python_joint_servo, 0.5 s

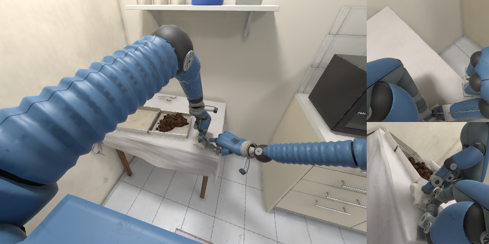R joints 82 26 53 83 -47 13 -49, 747 -13 734, 31 22 -92, 50 79 36, 0, tips 56 124 151, 50 175 193, 9 64 103, -19 60 95. L joints 107 -17 -10 66 35 -30 -22, 769 107 796, -39 0 -92, -91 18 38, 0, tips 26 -62 199, 30 -85 201, 11 -72 101, -19 -69 90. Torso joints 303. Camera 100 24 1479, 74 22 -64, 29 -96 0
right.servo_j([1.435, 0.445, 0.917, 1.453, -0.822, 0.233, -0.853])
right.gripper.move(0.000)
right.move_thumb(0.056, 0.124, 0.151)
right.move_index(0.050, 0.175, 0.193)
right.move_middle(0.009, 0.064, 0.103)
right.move_ring(-0.019, 0.060, 0.095)
left.servo_j([1.864, -0.300, -0.167, 1.144, 0.607, -0.523, -0.384])
left.gripper.move(0.000)
left.move_thumb(0.026, -0.062, 0.199)
left.move_index(0.030, -0.085, 0.201)
left.move_middle(0.011, -0.072, 0.101)
left.move_ring(-0.019, -0.069, 0.090)
torso.move(0.303)

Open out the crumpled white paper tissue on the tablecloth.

right.servo_j([1.443, 0.436, 0.903, 1.449, -0.809, 0.228, -0.855])
right.move_index(0.050, 0.172, 0.195)
right.move_ring(-0.019, 0.060, 0.094)
left.servo_j([1.791, -0.289, -0.197, 1.009, 0.534, -0.632, -0.299])
left.move_thumb(0.027, -0.077, 0.194)
left.move_index(0.032, -0.070, 0.196)
